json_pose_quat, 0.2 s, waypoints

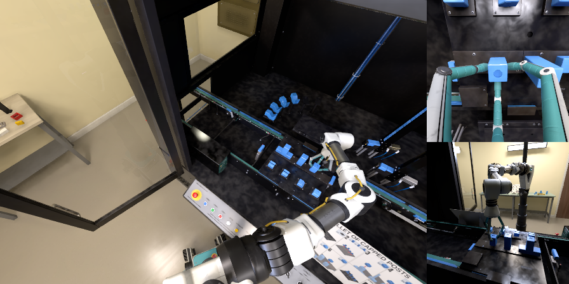R 325 -837 225, 0 0 -100, 100 2 0, 35, tips 0 -26 198, 23 12 199, -17 9 198. Base. Camera 41 -40 1277, 54 -18 -82, -33 -94 -1
{"arm": {"position": [0.325, -0.837, 0.225], "rotation": [0.000, 0.701, 0.714, 0.000], "gripper": 0.035, "thumb": [0.000, -0.026, 0.198], "index": [0.023, 0.012, 0.199], "middle": [-0.017, 0.009, 0.198]}, "base": [0.000, 0.000, 0.000]}

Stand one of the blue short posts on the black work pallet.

{"arm": {"position": [0.325, -0.837, 0.215], "rotation": [0.001, 0.700, 0.714, -0.001], "gripper": 0.020, "thumb": [0.001, -0.011, 0.194], "index": [0.007, -0.005, 0.192], "middle": [-0.011, 0.003, 0.196]}, "base": [0.000, 0.000, 0.001]}
